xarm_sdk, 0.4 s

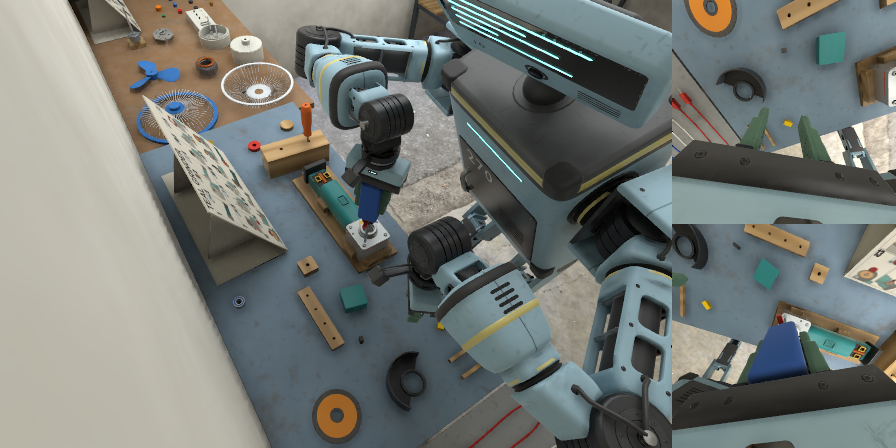R 378 -53 234, 4 4 -100, 65 -76 0, 43. L 384 156 168, 0 0 -100, -47 -88 0, 42. Base. Camera 662 385 861, -25 -54 -81, -92 39 3
right.set_servo_cartesian([377.8, -53.1, 234.0, -179.8, -3.2, 40.7])
right.set_gripper_position(331)
left.set_servo_cartesian([383.5, 155.8, 168.0, 180.0, 0.0, -28.0])
left.set_gripper_position(324)
base.move(0.0, 0.0, 0.0)

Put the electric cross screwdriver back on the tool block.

right.set_servo_cartesian([378.0, -53.1, 242.1, -179.9, -3.2, 40.7])
right.set_gripper_position(6)
left.set_servo_cartesian([383.5, 155.8, 167.7, 179.9, 0.0, -28.0])
